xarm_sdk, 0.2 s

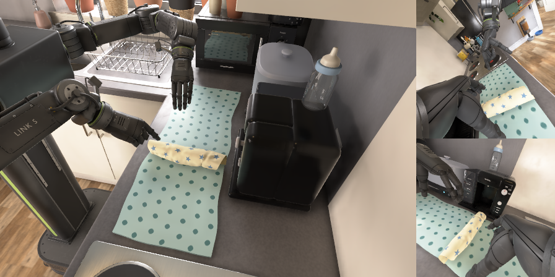R 443 -70 160, -2 42 -91, 100 1 -2, 61, tips 12 -11 103, 13 89 104, 6 36 62, -8 34 55, -18 33 50. L 500 93 177, 1 -14 -99, -23 96 -14, 81, tips 13 11 103, 18 -89 104, 3 -90 105, -10 -90 102, -23 -86 87. Camera 709 -511 615, -13 71 -69, 98 21 3
right.set_servo_cartesian([443.0, -70.4, 159.9, -178.9, -24.5, 90.4])
right.set_gripper_position(644)
right.move_thumb(12.2, -10.7, 102.9)
right.move_index(12.7, 89.4, 103.7)
right.move_middle(5.5, 36.4, 62.4)
right.move_ring(-8.2, 33.7, 55.4)
right.move_little(-17.9, 33.1, 50.3)
left.set_servo_cartesian([500.2, 92.8, 177.1, -172.0, -1.3, -166.8])
left.set_gripper_position(850)
left.move_thumb(12.6, 10.6, 103.2)
left.move_index(17.9, -89.2, 104.2)
left.move_middle(3.1, -89.6, 105.5)
left.move_ring(-10.3, -89.9, 102.0)
left.move_little(-23.2, -86.2, 86.7)

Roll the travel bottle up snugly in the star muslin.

right.set_servo_cartesian([441.1, -96.7, 175.1, -178.7, -22.0, 90.3])
right.set_gripper_position(643)
right.move_thumb(12.3, -10.8, 102.9)
right.move_index(12.8, 89.3, 103.7)
right.move_ring(-8.2, 33.6, 55.4)
right.move_little(-17.8, 33.1, 50.3)
left.set_servo_cartesian([484.7, 114.5, 189.5, -172.0, -1.4, -163.8])
left.move_thumb(12.6, 10.9, 103.2)
left.move_index(17.2, -89.5, 104.3)
left.move_middle(3.3, -90.0, 104.7)
left.move_ring(-10.3, -90.1, 102.0)
left.move_little(-23.6, -88.5, 86.1)
